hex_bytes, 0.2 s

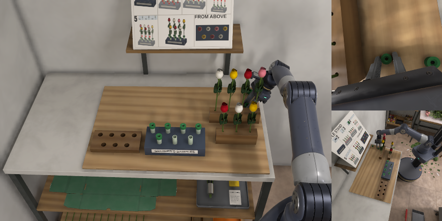R 324 1186 1166, -49 87 -3, -6 0 100, 30. Base. Camera 2014, -3 72 69, 100 5 0

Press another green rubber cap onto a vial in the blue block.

7FF8027FC800800800FF5800800800
